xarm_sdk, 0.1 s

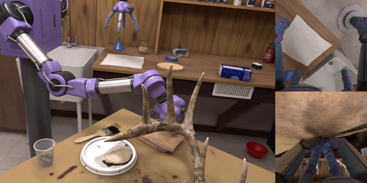R 859 -381 32, 59 17 -79, 35 83 44, 0, tips 0 -9 181, 13 4 180, 2 10 181, -8 1 183. L 444 406 297, 0 0 -100, 0 -100 0, 195, tips 0 110 179, 110 0 179, 0 -110 179, -110 0 179. Camera 698 -1289 583, -5 91 -41, 99 10 9
right.set_servo_cartesian([859.4, -380.7, 32.0, 150.9, 25.7, 143.6])
right.set_gripper_position(0)
right.move_thumb(0.0, -9.0, 180.9)
right.move_index(13.3, 4.0, 179.6)
right.move_middle(1.5, 9.8, 181.1)
right.move_ring(-7.6, 1.0, 182.8)
left.set_servo_cartesian([443.9, 405.6, 297.5, -180.0, 0.0, 0.0])
left.set_gripper_position(850)
left.move_thumb(0.0, 109.8, 178.8)
left.move_index(109.9, 0.0, 178.8)
left.move_middle(0.0, -109.9, 178.8)
left.move_ring(-109.9, 0.0, 178.8)

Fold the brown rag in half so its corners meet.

right.set_servo_cartesian([860.8, -380.8, 34.7, 150.8, 25.7, 143.6])
right.move_thumb(0.0, -16.0, 175.9)
right.move_index(14.3, 0.0, 172.6)
right.move_middle(-0.5, 11.9, 172.6)
right.move_ring(-8.2, 0.0, 174.8)
left.set_servo_cartesian([444.1, 405.5, 297.5, -180.0, 0.0, 0.0])
